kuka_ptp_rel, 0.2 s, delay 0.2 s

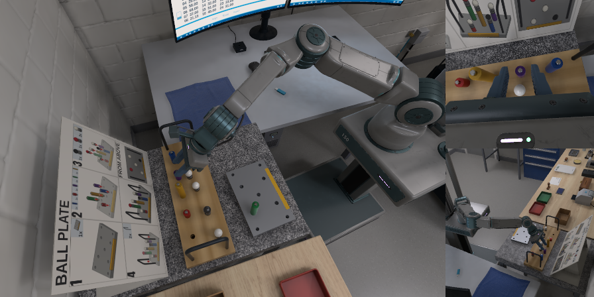R joints 48 72 77 78 83 -54 49, 791 -147 1000, 60 -12 -79, -20 -98 0, 36. Torso joints 550. Camera 793 221 1643, -20 -49 -85, -92 40 -2

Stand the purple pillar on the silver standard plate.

PTP_REL {A1 -0.73, A2 1.46, A3 -1.35, A4 -0.87, A5 -1.25, A6 1.34, A7 0.49}
